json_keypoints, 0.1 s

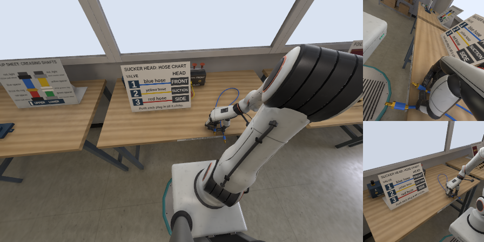R 379 -100 838, -11 4 -99, 34 94 0, 1, tips 24 49 155, 26 81 157, 9 62 105, -14 57 94, -30 56 84. Base. Camera 12 149 1518, 56 -5 -83, -10 -100 0
{"arm": {"points": [391.8, -105.1, 957.0, 374.9, -109.8, 837.8, 382.1, -89.9, 837.9], "thumb": [24.3, 48.9, 154.9], "index": [26.2, 81.1, 157.3], "middle": [8.7, 61.6, 105.1], "ring": [-14.0, 57.4, 94.0], "little": [-30.2, 55.7, 84.1]}, "base": [0.0, 0.0, 0.000]}

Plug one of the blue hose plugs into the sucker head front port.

{"arm": {"points": [391.3, -105.2, 965.5, 374.5, -109.7, 846.3, 381.4, -90.4, 846.4], "thumb": [24.8, 51.9, 153.4], "index": [26.2, 76.7, 155.2], "middle": [8.7, 61.6, 104.3], "ring": [-14.1, 57.4, 93.0], "little": [-29.8, 55.8, 84.2]}, "base": [0.0, -0.1, 0.000]}
